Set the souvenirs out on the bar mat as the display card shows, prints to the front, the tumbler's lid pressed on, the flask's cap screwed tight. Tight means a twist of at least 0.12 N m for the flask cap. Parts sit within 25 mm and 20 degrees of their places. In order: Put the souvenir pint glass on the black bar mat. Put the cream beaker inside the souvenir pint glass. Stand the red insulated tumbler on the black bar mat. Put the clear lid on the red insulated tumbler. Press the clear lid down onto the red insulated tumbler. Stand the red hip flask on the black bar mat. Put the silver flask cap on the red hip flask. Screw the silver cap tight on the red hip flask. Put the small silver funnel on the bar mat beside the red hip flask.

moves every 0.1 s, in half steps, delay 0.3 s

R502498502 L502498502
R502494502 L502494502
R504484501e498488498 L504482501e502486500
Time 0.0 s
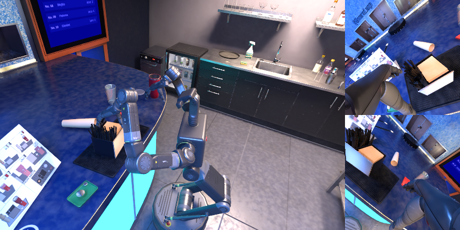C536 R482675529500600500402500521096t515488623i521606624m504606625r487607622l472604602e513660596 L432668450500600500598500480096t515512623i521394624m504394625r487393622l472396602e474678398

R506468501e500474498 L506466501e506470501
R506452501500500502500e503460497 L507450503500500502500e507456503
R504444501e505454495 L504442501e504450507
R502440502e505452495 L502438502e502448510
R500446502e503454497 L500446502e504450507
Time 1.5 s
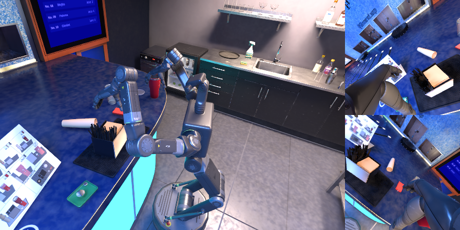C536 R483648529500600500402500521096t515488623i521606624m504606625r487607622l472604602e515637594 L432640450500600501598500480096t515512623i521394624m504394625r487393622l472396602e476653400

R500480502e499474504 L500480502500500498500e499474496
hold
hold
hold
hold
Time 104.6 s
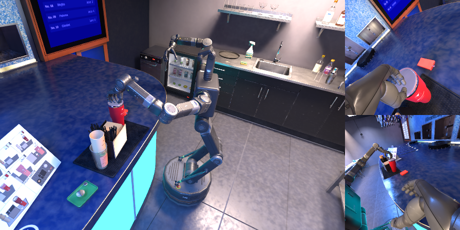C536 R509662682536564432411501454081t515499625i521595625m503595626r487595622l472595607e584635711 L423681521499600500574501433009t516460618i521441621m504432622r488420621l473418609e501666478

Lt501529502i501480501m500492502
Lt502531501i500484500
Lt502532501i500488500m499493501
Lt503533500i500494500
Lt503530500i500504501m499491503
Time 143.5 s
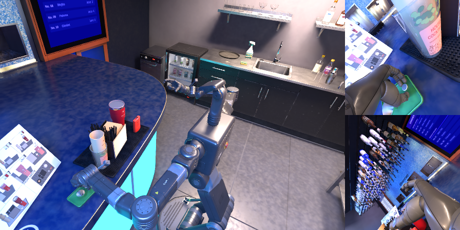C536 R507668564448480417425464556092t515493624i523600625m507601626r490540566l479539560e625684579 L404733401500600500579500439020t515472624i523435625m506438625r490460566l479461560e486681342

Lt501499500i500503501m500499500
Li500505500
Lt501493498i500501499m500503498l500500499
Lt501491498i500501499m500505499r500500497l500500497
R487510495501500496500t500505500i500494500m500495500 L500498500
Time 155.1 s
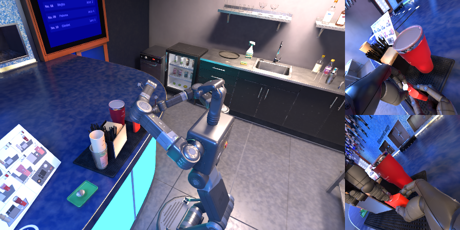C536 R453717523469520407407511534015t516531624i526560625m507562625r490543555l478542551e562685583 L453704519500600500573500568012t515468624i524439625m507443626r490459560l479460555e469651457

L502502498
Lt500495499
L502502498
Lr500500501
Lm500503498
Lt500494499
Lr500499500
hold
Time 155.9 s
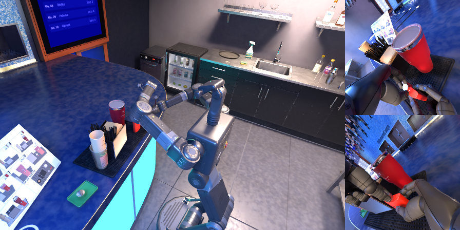C536 R453717523469520407407511534015t516531624i526560625m507562625r490543555l478542551e562685583 L453705519500600500573500568013t515469624i524439625m507443625r490459560l479460555e469652458

hold
L502502498500514500500t501490497i499505498m499505498r500500499l500500499e500488492
L502502498500530500500t501486496i499507498m499507497r499500498l500499498e497474480
L501500496500552500500r499499497
L499500494500568500500l500499498
Rt510539480i495480491 L499502494502578500500r500499498l500499498e472482439
L497502495502580500500
L499502494500580500500e464506434
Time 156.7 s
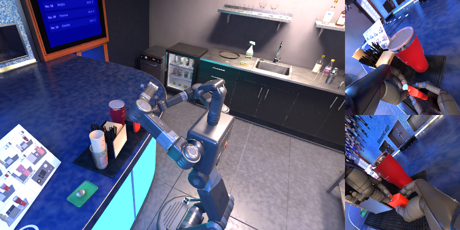C536 R453717523469520407407511534015t516531624i526560625m507562625r490543555l478542551e562685583 L453705519500600500587500550011t515467624i524439625m506445624r490458558l478459553e468648454

L497502497500580500500
L497502497500578500500
L497502497500578500500i499508497m500504498r500499499
L499502494500580500500e472520431
L499502496502580500500
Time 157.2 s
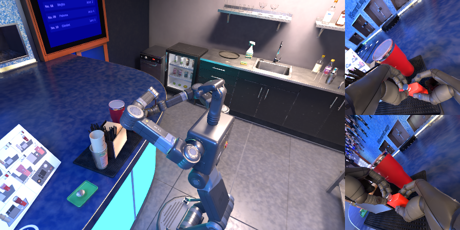C536 R453718523469521407407512534015t517530624i528559625m507561625r490543555l478542551e562685583 L452705518500600500599500488010t515467624i524439625m506446624r490457557l478458551e460647439

L497502497502580500500
L497502497500580500500
L498502498500580500500e483532455
L500502498500580500500
L500502498502578500500
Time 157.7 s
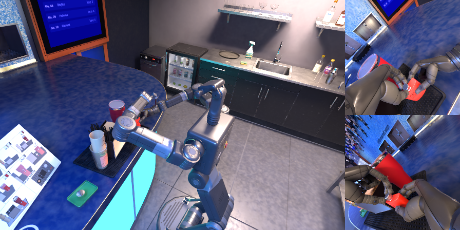C536 R453718523469521407407512534015t517530624i528559625m507561625r490543555l478542551e562685583 L451705518500600500572500431010t515467624i524439625m506446624r490456556l478458551e454652424

Rt508540479i492480491m498480490 L500502498502578500500i498509497m500503499
L498502498502580500500
L500502498500580500500
Ri501481492m500481490 L500502498500580500500
L502502500500580500500
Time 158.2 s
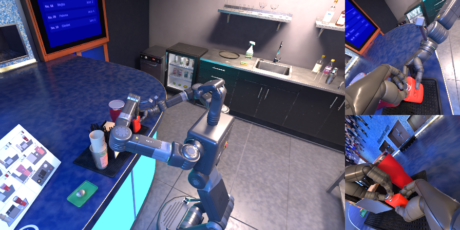C536 R453717523469520407407511534015t517530624i522560625m506561625r490543555l478542551e562685583 L451705519500600500517500401010t515466624i524438625m506446624r490456556l478458551e450661416

L504502499500580498500e503528551
L504504499500580498500
Rt505541479 L503502497500580500500
L503504497500580500500
L503504497498580500500e526502586
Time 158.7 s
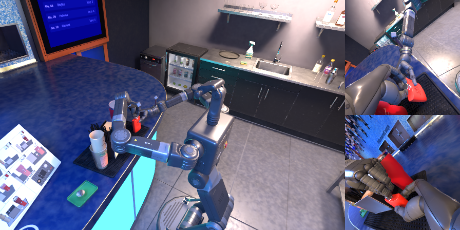C536 R453718523469521407407511534015t519529624i521559625m509560624r490543555l478542551e562685583 L450705520500600501454501411010t514466624i524438625m506445624r490456556l478458551e449671423

L503504497498582500500
L503502497498582502500
L503504497498578500500
L503502495498566500500
Rt504541479 L503502495498550500500t502489497i498511497m500501500
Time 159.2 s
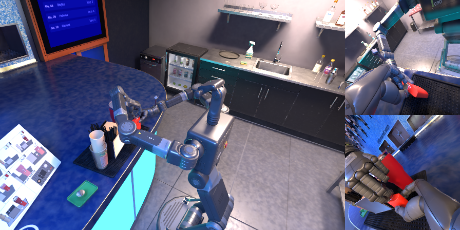C536 R453718522469521407407512534015t518529624i521559625m509560624r490543555l478542551e562685583 L450705520501600501410501457009t514466624i524438625m506446624r490456556l478458551e454672441

L501502494498528502500
hold
hold
hold
Rt503541479m496481490 Lt501494498i499505498
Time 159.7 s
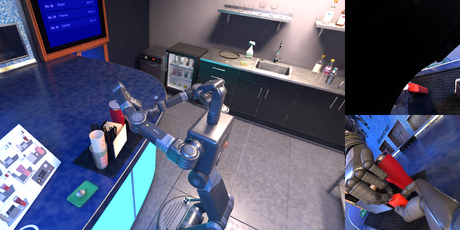C536 R453718523469521407407512534015t518530624i521560625m509560624r490543555l478542551e562685583 L451705521500600501400500497009t514466624i524438625m506447623r490456556l478458551e464670459

L501502494500500500500t500499500i500500501
Lt500501500i500499500m500499500
Lt500502500i500499500m500498500
Lt500502500i500498499m500497500
Rt502541479 Lt500503500i500497500m500496501
Lt500507500i500491500m500485502r500502503l501502502
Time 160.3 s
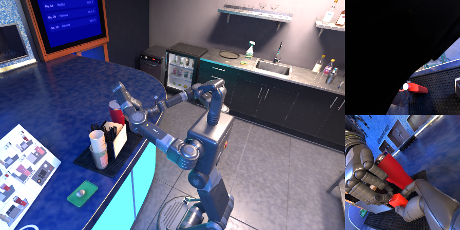C536 R453718523469521407407512534015t518529624i521559625m509560624r490543555l478542551e562685583 L451705521500600501400500498011t514468625i524436626m506447623r490456556l478458551e464670459

Lt501510500i500490500m500478502r500501503l501502503
Rt502540480i500482493 Lt501508500i499493500m500478501r500502506l501502506
Lt501504500i499499500m500492501r500501504
Lm500501501
Rt502541480i498484494m495480490 Li500502500r500500502l500500502
L503494495m500503500r500500502l500500502
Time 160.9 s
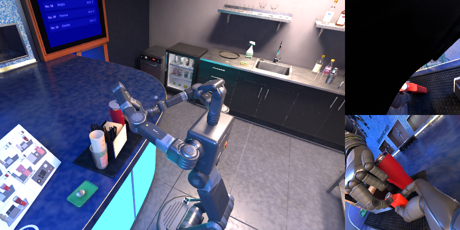C536 R453718523469520407407512534015t518529624i521559625m509560624r490543555l478542551e562685583 L451706520500600500400500498037t515478625i524426626m506426625r490458559l479460554e464670459

Ri497485494m494479489 L501490496r500500502e507486511
Ri497486494m494478488 L501482496r500500502l500500502e510480510
L501474496e513474511
L503476495500490500500r500501501
Rt505540480m498479489 L503484495500472500500r500501501
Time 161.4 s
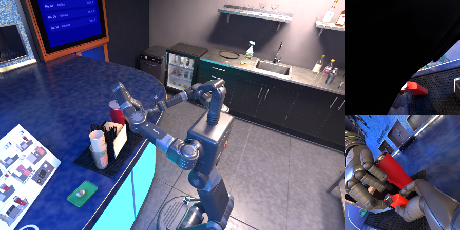C536 R453718523469521407407512534015t516530624i525559625m511561625r490543555l478542551e562685583 L451705520500600500400500498037t515479625i523428626m506427626r490459564l479461559e464670459

L501496496500444500500
L499498496500418500500
Rm494477487 L501498496502398500500e439504377
L503498495502392500500
L503498495502390500500e468482386
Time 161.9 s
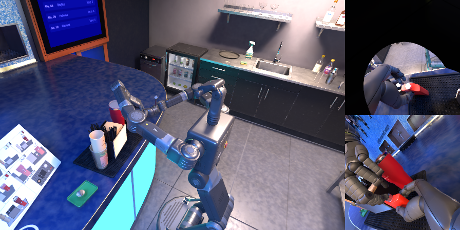C536 R453718523469520407407512534015t515530624i526559625m511561625r490543555l478542551e562685583 L451702521500600500402500481036t515479625i524428626m506427626r490460566l478461560e461666453

Rt506540480m499480489 L503498497502392500500
L502496498502392500500e496452419
L502496500504396499500
L502496500504400499500e518426461
L504498499502402500500
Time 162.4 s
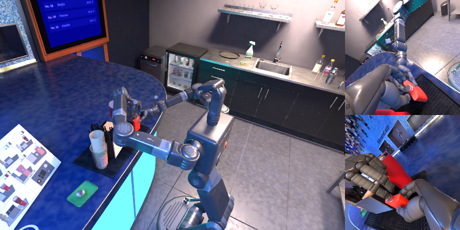C536 R453717523469520407407512534015t514530624i525559625m506561625r490543555l478542551e562684583 L451702520500600499449499414036t515479625i524428626m506427626r490460566l478461560e451664427

L503498497500400500500
L504498499500400500500
Rt507540480i496485494m498479489 L502496500500398500500e546426547
L502496500500394500500
L500496498500392500500
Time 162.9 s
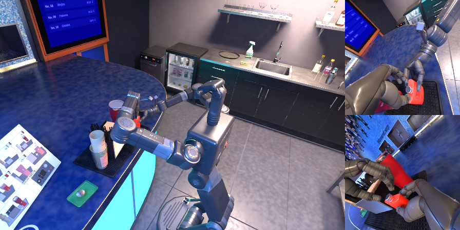C536 R453717523469520407407512534015t514530624i525559625m507561625r490543555l478542551e562685583 L451702520500600500529500404036t515479625i524428626m506427626r490460566l478461560e455647418

Rt508540480i497484494m503482491 L502498498500390500500
L502498498500392500500
L504498499500390500500
Rm502480490 L504498499500394500500e532520593
L504498499498410498500
